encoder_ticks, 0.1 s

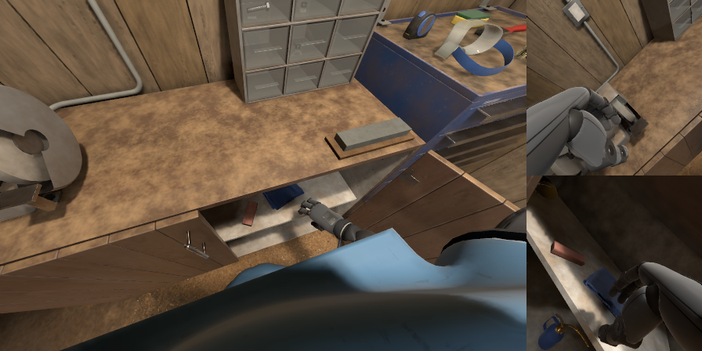R joints -32 16 2 117 -131 20 133, 336 -252 566, 36 5 -93, 85 40 35, 45, tips 16 16 124, 26 77 125, 6 78 125, -15 78 121. L joints 130 79 -56 125 110 -110 44, 346 347 1135, -7 1 -100, -99 15 7, 34, tips 16 -22 123, 26 -72 125, 6 -72 124, -15 -73 121. Torso joints 227. Camera 176 -21 1213, 51 -16 -84, -31 -95 0
1689,2232,2070,3384,554,2275,3556,45,16,16,124,26,77,125,6,78,125,-15,78,121,3523,2948,1411,3475,3304,791,2545,34,16,-22,123,26,-72,125,6,-72,124,-15,-73,121,227

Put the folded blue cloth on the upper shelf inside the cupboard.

1648,2126,2106,3420,492,2270,3602,46,17,16,124,26,78,125,6,77,125,-16,77,121,3523,2948,1411,3474,3304,791,2545,34,16,-21,123,26,-72,125,6,-72,124,-15,-73,121,226
